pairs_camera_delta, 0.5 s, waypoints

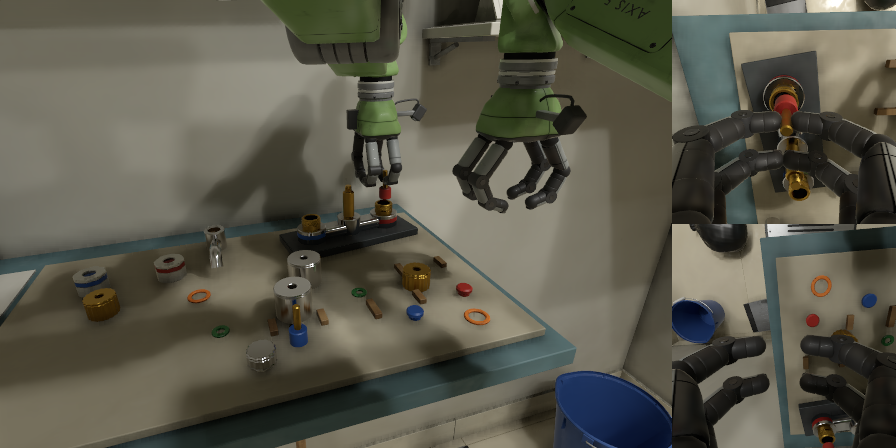R 221 -23 523, 3 91 40, -97 13 -21, 26, tips 19 -21 131, 18 21 131, -18 21 130, -18 -21 130. L 70 -70 725, 3 91 40, 24 38 -89, 5, tips 19 12 130, 18 -9 130, -18 -7 129, -18 7 129. Base. Camera 336, -3 -91 -41

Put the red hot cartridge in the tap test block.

R: position x=+0 y=+0 z=+0 thumb thumb_x=+0 thumb_y=-1 thumb_z=+0 index index_x=+0 index_y=+1 index_z=+0 middle middle_x=+0 middle_y=+0 middle_z=+0 ring ring_x=+0 ring_y=+0 ring_z=+0 | L: position x=-2 y=+17 z=+8 grip=-5 thumb thumb_x=+0 thumb_y=-2 thumb_z=-1 index index_x=+0 index_y=+4 index_z=-2 middle middle_x=+0 middle_y=+1 middle_z=+0 ring ring_x=+0 ring_y=-1 ring_z=+0 | base forward=+0 left=+0 turn_left=+0.0
